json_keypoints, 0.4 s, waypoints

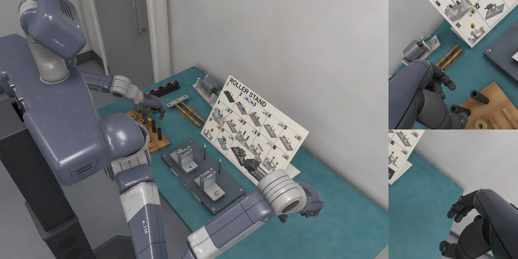R 364 -519 367, -1 0 -100, 100 0 -1, 41, tips 15 19 124, 23 74 126, 6 75 125, -10 40 66, -22 39 60. L 395 205 120, 0 0 -100, -99 17 0, 28, tips 15 -17 124, 15 -75 125, 7 -44 74, -10 -40 66, -22 -39 60. Base. Camera -109 -733 1130, 42 56 -71, 79 -61 0
{"right": {"points": [364.2, -519.1, 486.8, 333.3, -519.2, 367.0, 393.9, -519.4, 366.6], "thumb": [15.0, 18.8, 124.2], "index": [23.2, 74.2, 125.9], "middle": [5.8, 74.6, 125.4], "ring": [-9.8, 40.4, 65.9], "little": [-21.7, 39.3, 59.5]}, "left": {"points": [394.6, 204.7, 240.3, 371.3, 208.7, 120.3, 418.5, 200.7, 120.4], "thumb": [15.4, -16.5, 124.4], "index": [15.2, -75.0, 125.4], "middle": [6.7, -43.8, 73.8], "ring": [-9.6, -40.2, 65.9], "little": [-21.7, -39.2, 59.6]}, "base": [0.0, 0.0, 0.000]}

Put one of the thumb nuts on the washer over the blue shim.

{"right": {"points": [364.3, -519.1, 486.7, 333.6, -519.2, 366.9, 393.8, -519.5, 366.6], "thumb": [15.0, 19.2, 124.9], "index": [23.5, 74.7, 125.9], "middle": [5.8, 75.0, 125.4], "little": [-21.5, 39.3, 59.6]}, "left": {"points": [388.3, 296.2, 220.3, 366.9, 298.7, 100.2, 410.4, 293.9, 100.3], "thumb": [15.4, -18.8, 124.4], "index": [15.2, -72.6, 125.4], "middle": [5.7, -43.8, 74.8], "ring": [-9.6, -39.8, 65.7], "little": [-20.7, -39.2, 59.6]}, "base": [-0.1, 0.2, 0.000]}
